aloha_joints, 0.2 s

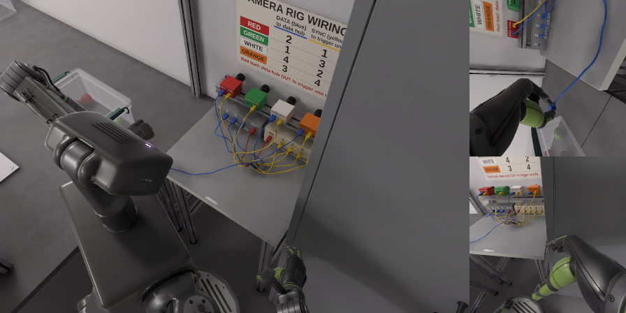R joints 58 81 -95 138 -143 21 -100, 311 -144 136, -14 61 -78, 98 22 0, 96, tips 15 -12 123, 21 106 124, 4 106 125, -13 107 122, -28 104 102. L joints 53 115 -119 141 -21 -62 78, 175 513 96, -6 61 -79, -99 -10 0, 3, tips 15 -35 124, 18 -61 125, 6 -45 63, -10 -43 56, -22 -42 51. Torso joints 468. Base. Camera 61 -356 1085, 30 50 -81, 85 -53 -1
[0.925, 2.003, -2.073, 2.455, -0.368, -1.083, 1.367, 0.03, 0.015, -0.035, 0.124, 0.018, -0.061, 0.125, 0.006, -0.045, 0.063, -0.010, -0.043, 0.056, -0.022, -0.042, 0.051, 1.013, 1.422, -1.650, 2.405, -2.497, 0.361, -1.746, 1.00, 0.015, -0.012, 0.123, 0.021, 0.106, 0.124, 0.004, 0.106, 0.125, -0.013, 0.107, 0.122, -0.028, 0.104, 0.102, 0.468, 0.000, 0.000, 0.000]

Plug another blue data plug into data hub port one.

[0.925, 1.994, -2.077, 2.457, -0.366, -1.089, 1.368, 0.00, 0.021, -0.062, 0.113, 0.021, -0.032, 0.112, 0.006, -0.044, 0.063, -0.010, -0.043, 0.056, -0.022, -0.042, 0.051, 1.013, 1.422, -1.650, 2.405, -2.497, 0.361, -1.746, 1.00, 0.015, -0.012, 0.123, 0.021, 0.106, 0.124, 0.004, 0.106, 0.125, -0.013, 0.107, 0.122, -0.028, 0.104, 0.102, 0.468, 0.000, 0.000, 0.000]
